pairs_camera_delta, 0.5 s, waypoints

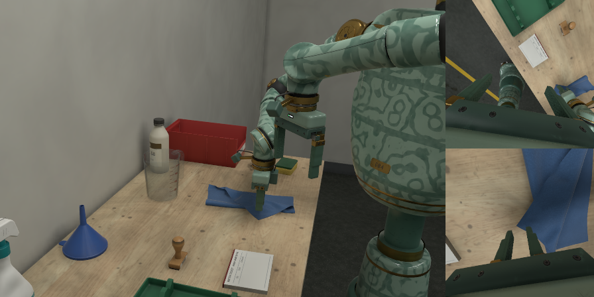R 112 165 1318, -4 92 38, 21 -37 91, 27. L 157 30 951, -3 94 35, -49 -32 81, 110. Camera 1570, 3 -93 -35

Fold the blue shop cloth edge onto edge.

R: position x=-4 y=+36 z=+13 rotation rx=-0.1 ry=+0.0 rz=+0.0 | L: position x=+0 y=+0 z=+0
